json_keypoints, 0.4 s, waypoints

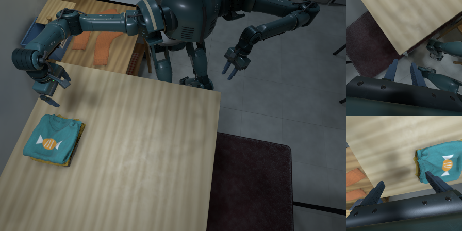R 203 -655 207, -3 -6 -100, 83 -55 0, 110. L 338 77 106, 22 -33 -92, -97 -16 -17, 34. Base. Camera 679 -392 884, -29 16 -94, 39 92 4
{"right": {"points": [207.1, -647.6, 326.3, 149.0, -618.8, 206.3, 256.9, -690.5, 206.8]}, "left": {"points": [312.6, 116.9, 215.9, 312.1, 72.8, 101.0, 364.9, 81.5, 110.3]}, "base": [0.0, 0.0, 0.000]}

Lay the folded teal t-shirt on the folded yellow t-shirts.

{"done": true}
